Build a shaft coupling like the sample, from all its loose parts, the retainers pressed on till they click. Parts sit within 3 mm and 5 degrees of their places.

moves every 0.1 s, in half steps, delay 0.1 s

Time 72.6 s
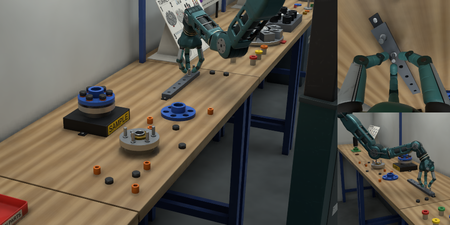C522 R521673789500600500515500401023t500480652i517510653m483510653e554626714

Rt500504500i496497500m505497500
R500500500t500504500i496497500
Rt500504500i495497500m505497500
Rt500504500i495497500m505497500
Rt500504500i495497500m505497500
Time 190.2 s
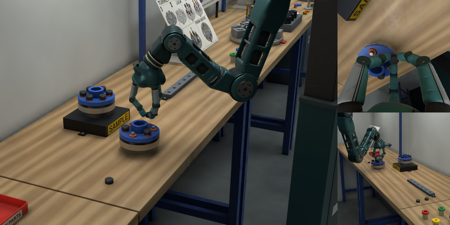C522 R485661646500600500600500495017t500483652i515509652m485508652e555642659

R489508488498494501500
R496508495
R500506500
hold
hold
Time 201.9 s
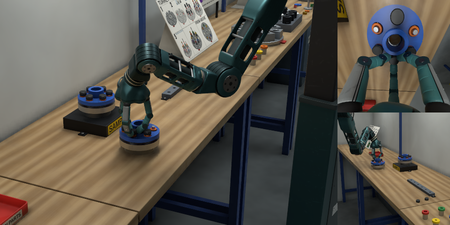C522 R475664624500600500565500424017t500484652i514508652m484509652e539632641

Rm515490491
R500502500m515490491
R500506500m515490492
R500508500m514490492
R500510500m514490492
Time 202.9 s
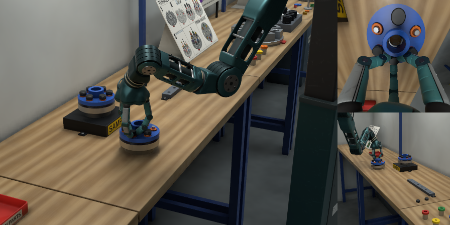C522 R474666624500600500565500424016t500484652i514508651m484509652e539632642

Rm514490492
Rm514490493
R503512500t500505498i494497498m507495497
R503508500t500499500i499500500m500500501
R500506500i501501500m499500500
R500504500t500499500i502501500m499501500
Rt500499500m499501499
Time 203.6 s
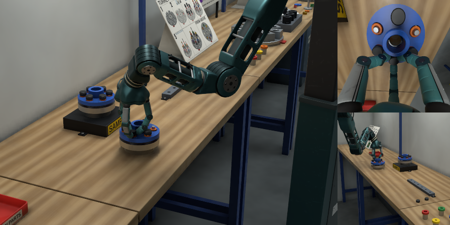C522 R474666624500600500565500424019t500483652i514508652m483510653e539632642

R501500502
R501498502
R501496502
R501492502t500497500i504502500m498501500
R500486500
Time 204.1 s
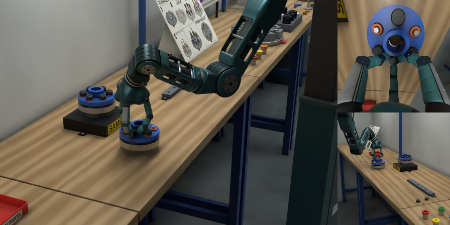C522 R474665625500600500565500424022t500482653i516509652m482511652e539632642

R499480498
R499476498t500500499i500500499m501500500
R500468513500502500500t500495500i503502500m498501500
R498458531500506500500i503502501
R498460561500510500500m497502500
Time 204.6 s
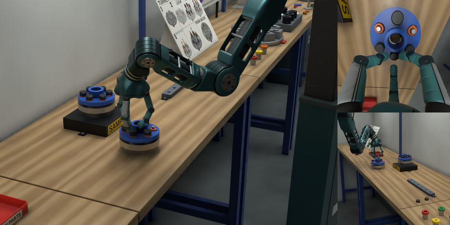C522 R474659625500600500565500424027t500479652i519511651m480511652e537631641

R498468588500514500500i502501501
R500480607500516500500
R500486614500516500500
R502490613502516499500
R507494610502514499500
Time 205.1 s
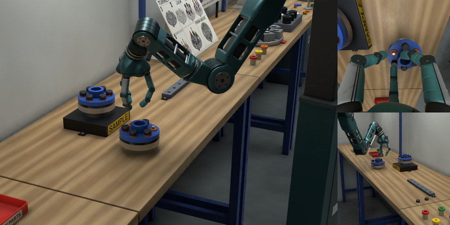C522 R474652648499600499555500416035t500474653i522513652m477513652e535632651

R510498607502514499500
R511500609500516500500
R512502610500516500500
R514502609503514500500
R518504609503514500500
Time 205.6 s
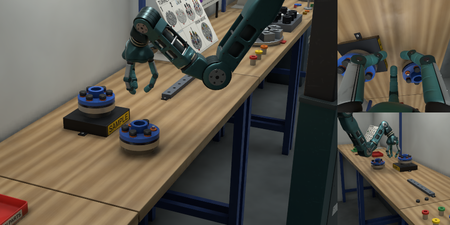C522 R477651678500600499542499409035t500474653i522513652m477513652e536634664

R525506608500516500500
R531506609500516500500
R534506609503516500500
R535508608503516500500
R536510605500516500500
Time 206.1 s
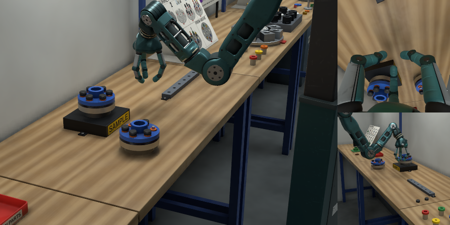C522 R484652707500600500529500404035t500474653i522513652m477513652e539635676

R537508604500514500500
R539508603502514499500
R542508603503516500500
R543508602503516500500
R547510600502514499500
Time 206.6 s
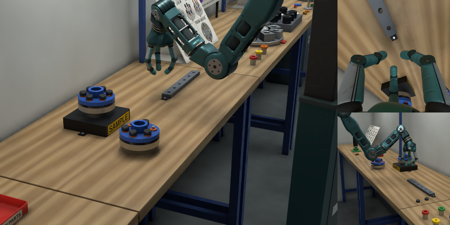C522 R494655735500600499516499401035t500474653i522513652m477513652e543634688

R551514596500514500500
R555516594501516502500
R560514595503516500500
R565516594502516499500
R563522592502516499500
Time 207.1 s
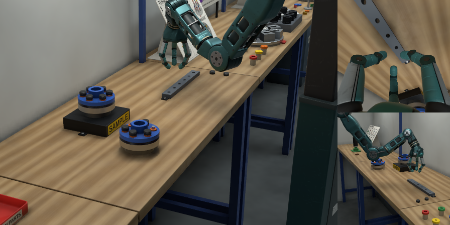C522 R508659761500600499502499400035t500474653i522513652m477513652e548631700

R563522592503514500500
R564520590501514502500
R564518587501516502500
R565518584502516499500
R568520584502516499500
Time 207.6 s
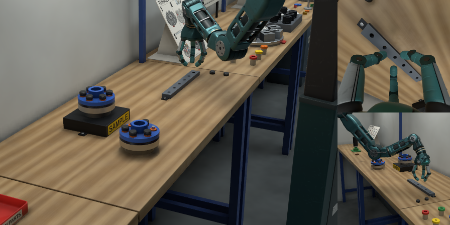C522 R525664785500600499488499401035t500474653i522513652m477513652e554626713

R572526584503516500500
R568530574503514500500
R558530562502514499500
R537522540502512499500
R515510516
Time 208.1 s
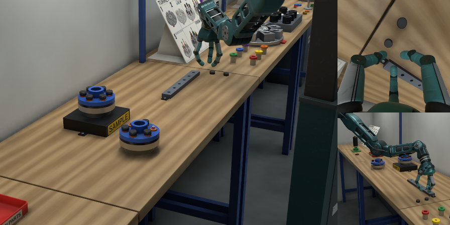C522 R543671805500600499474499403035t500474653i522513652m477513652e559617726

hold
hold
hold
hold
R506510505500502500500
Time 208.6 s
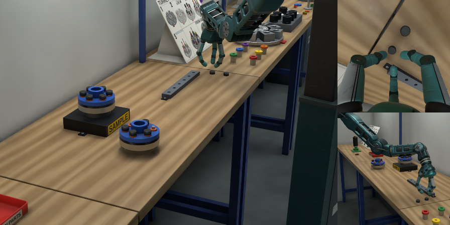C522 R545672807500600500471500404035t500474653i522513652m477513652e560616727

R510518510500506500500
R508514507
hold
hold
hold
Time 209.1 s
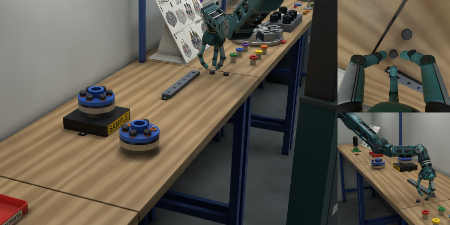C522 R547675808500600500469500405035t500474653i522513652m477513652e560614728

R500510500
R500522500
R500528500
R498524501t500503500i498499500m502499500
R498516501t500505500i496498500m503498500
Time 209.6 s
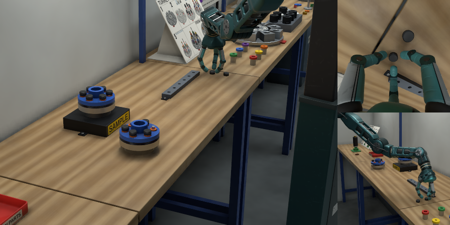C522 R547679808500600500469500405035t500474653i522513652m477513652e560614729

R500510500t500505500
Rt500505500i496498500m503498500
Rt500505500i496498500m503498500
Rt500505500i496498500m503498500
Rt500505500i496498500m504498500
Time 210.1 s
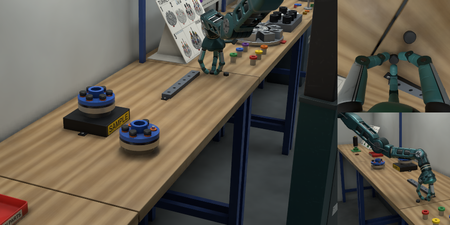C522 R547681809500600500469500405023t500482653i517510652m481511652e560613729

Rt500505500i496498500
Rt500502499i497498499m502499499
R500500500t500506496i491495495m508496496
R500496500t500510494i486492492m514492493
R500486503t500512494i485492491m515492492
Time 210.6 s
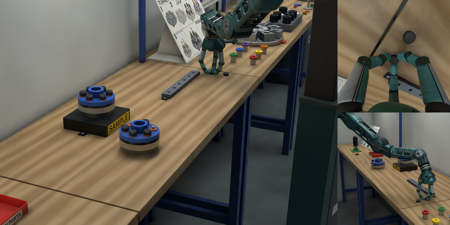C522 R547681808500600500469500405018t500484652i515508652m483510652e560613729

R500476500t500511495i486492492
R499468498
R500466497t500510495
R499476498
hold
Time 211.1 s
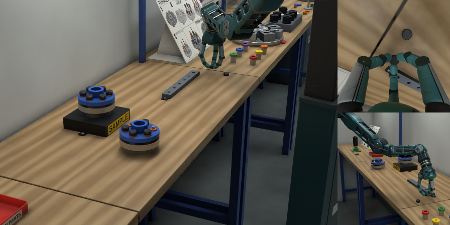C522 R547674808500600500469500405017t500485652i514508652m483510652e560614728

hold
hold
R494484482
R487468460
R480468430
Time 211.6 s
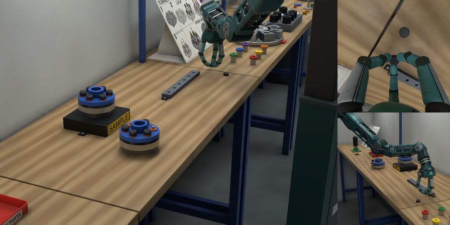C522 R546671806500600500469500405017t500485652i514508652m483510652e560616727

R474474407500498500500
R469480394498496501500
R466482391497494500500
R467484392497494500500
R468486397497492500500
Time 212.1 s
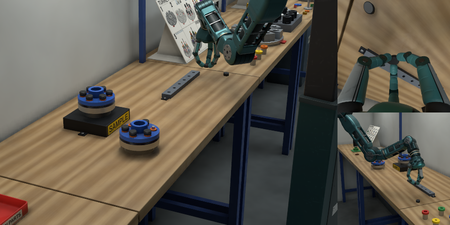C522 R538665781500600501472501404017t500485652i514508652m483510652e559630710

R465490396497492500500
R461494394499490498500
R462494391499488498500t500509496i486493493m515492492
R462494391497486500500i486493493
R463494393497484500500i486494493
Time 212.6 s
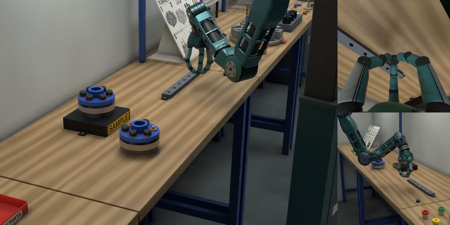C522 R529662753500600501481501402017t500485652i514508652m483510652e559639692

R463494396498482501500i486494493
R463494396498480501500i486494493
R464496395497480500500i486494493
R463498393497478500500i486494493
R463498393497474500500i486494493
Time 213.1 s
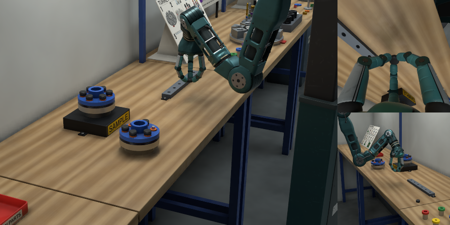C522 R519661725500600501498501400017t500485652i514508652m483510652e562643678

R464500395497472500500i486494493
R465500396498470501500i486494493
R464500395498470501500i486494493
R463498393500468500500i486494493
R460498393497468500500i486494493
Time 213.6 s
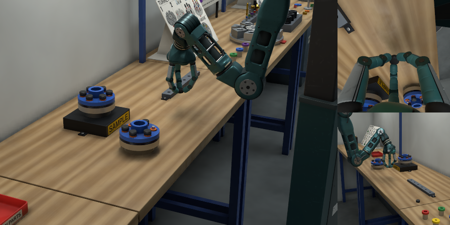C522 R510660697500600501524501403017t500485652i514508652m483510652e564644669

R460498393497468500500i486494493
R462498391498468501500i486494493m516492491
R466500391498468501500i486494493
R465500392497470500500i485494493
R463500393497472500500i485494493m515492492
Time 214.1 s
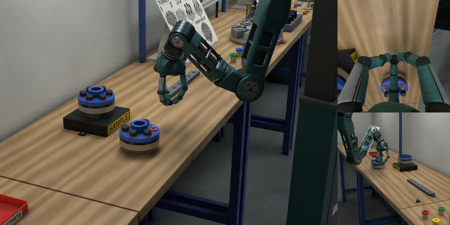C522 R500660669500600501551501414017t500485652i514508652m483510652e561644663

R463502393498474501500i485494493
R464502395498476501500i485494492
R467502405498480501500i485494492
R473502423497486500500i485494492
R480502445497492500500i485494493
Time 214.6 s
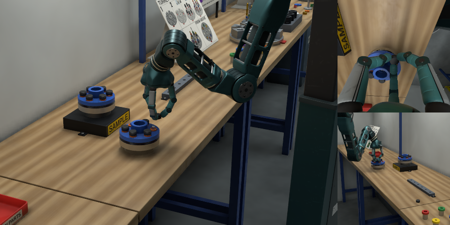C522 R491660643500600501567500426017t500485652i514508652m483510652e553641653

R487504465498496501500i485495493
R494508482i485495493
R500508493500498500500i485495492
Ri485495492
R500502500i485495492
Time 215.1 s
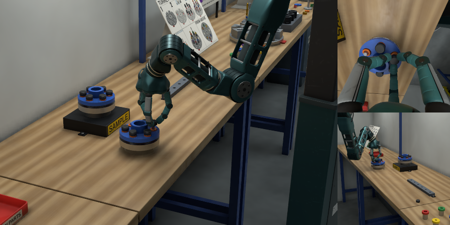C522 R489662636500600500570500428017t500485652i514508652m483510652e550639649

Ri485495493
Ri485495493
Ri485495493
R500502500i485495492
Ri485495492m515492491
R500506500i485495492m515492491
R500508500i485495493
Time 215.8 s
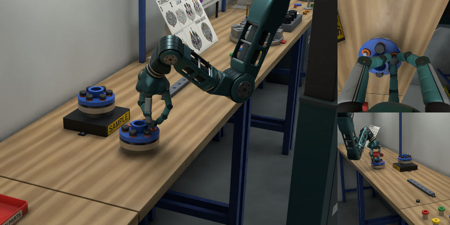C522 R489662636500600500570500428017t500485652i514508652m483510652e551639650

R500508500i485495493m515492492
R500506500i485495493m515492492
Ri485495492m515492492
Ri485495492m515492492
Ri485495492m515492492
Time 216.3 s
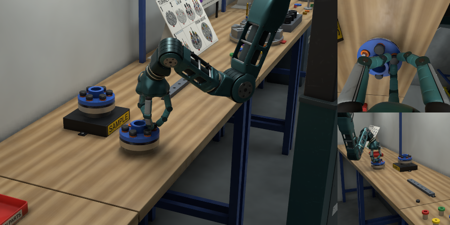C522 R489664636500600500570500429017t500485652i514508652m483510651e551639650

Ri485495492m515492492
Ri485495493m515492492
R500504500i485495493m515492492
R501506502i485495493m515492492
R501510502i485495492m516492492
R500510503i485495492m515492492
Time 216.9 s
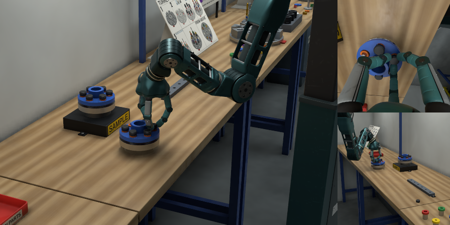C522 R489665636500600500570500429017t500485652i514508652m483510651e552640650

R500512500i485495492m515492492
R500514500i485495492m515492492
Ri485495492
Rt499508496i485495493m515492493
Ri485495493m515492493
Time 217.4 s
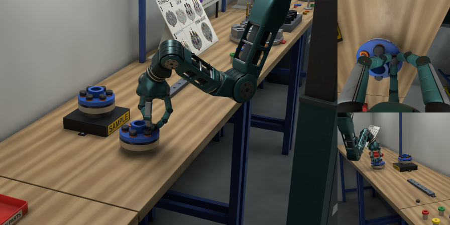C522 R489665636499600500570500428017t500486651i514508651m484509651e552640650

Ri485495493m515492493
Rt500506498i488496495m511494495
R501510502t500502499i496499498m504498498
R501508502t500499500i501500500m499500500
R501506502t500499500i501501500
R500504500t500499500m499500500
R500502500
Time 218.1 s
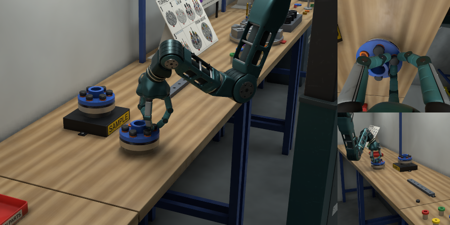C522 R489665636500600500570500428020t500484652i516509652m483510651e552640650

R500500500
R500496500
R500494500t500498500i502501500m498501501
R500488500t500497500m497501501
R500484500m498501500
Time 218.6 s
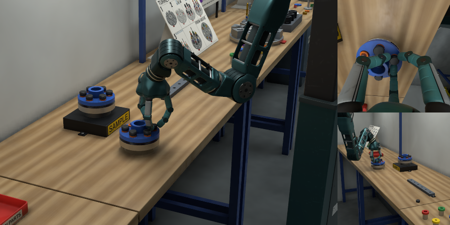C522 R489665636500600500570500429022t500483652i517510652m482511651e552640650

R500478500t500498500
R501474504t500495500i503502500m498501500
R499472526500504500500t500494500i504502500m497502501
R495472554500508500500m498501501
R496476582500510500500t500497501i503502501
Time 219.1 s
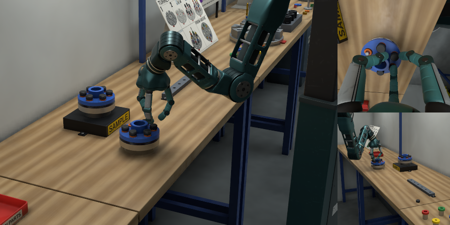C522 R489659638500600500569500428030t500477652i520511652m479512651e549639650

R498482601500512500500
R501490609500514500500
R504494609500514500500
R507496610502514499500
R509498610502514499500
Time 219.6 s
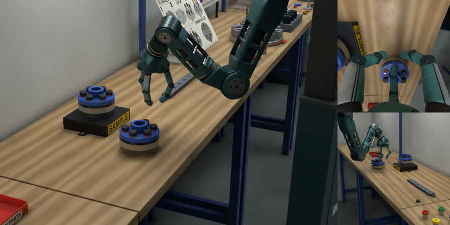C522 R489655663500600499561499421035t500474653i523513653m478513652e549640659

R511500609503514500500
R514500609501514502500
R520498607501514502500
R525498608502514499500
R530500607502514499500
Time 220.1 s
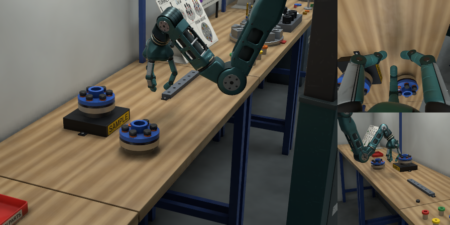C522 R492654693500600499550499413035t500474653i523513653m478513652e550640670

R530502607503514500500
R536502605501514502500
R540502605500514500500
R542504603502514499500
R542506601503514500500
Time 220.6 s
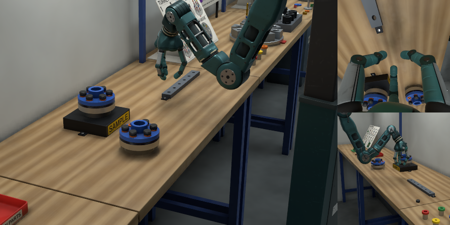C522 R501655721500600499538499408035t500474653i523513653m478513652e552640681

R544508599503514500500
R544508599502514499500
R548510599502514499500
R551510596501514502500
R556510596501514502500
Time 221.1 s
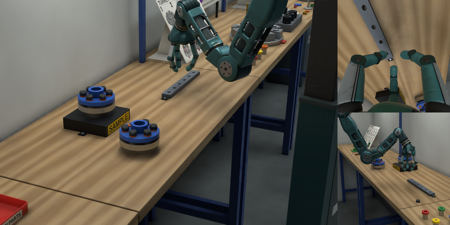C522 R513657748500600499526499403035t500474653i523513653m478513652e554637692

R561510592502514499500
R564510590502514499500
R563510585503514500500
R566514583503514500500
R568516582502514499500
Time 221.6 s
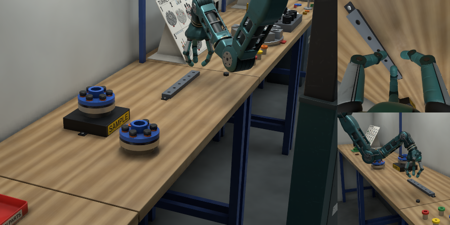C522 R530660772500600499513499401035t500474653i523513653m478513652e559634704

R572520581502514499500
R574522580503514500500
R576528576503514500500
R574532570500514500500
R566536558500514500500
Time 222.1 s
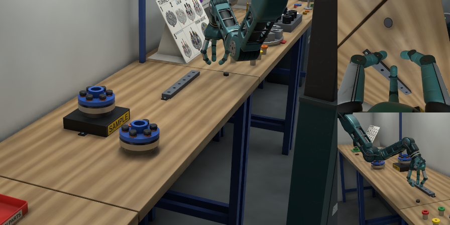C522 R549665793500600500501500400035t500474653i523513653m478513652e566628715

R551538545503514500500
R530534527503510500500
R514526512502508499500
R502516503
hold
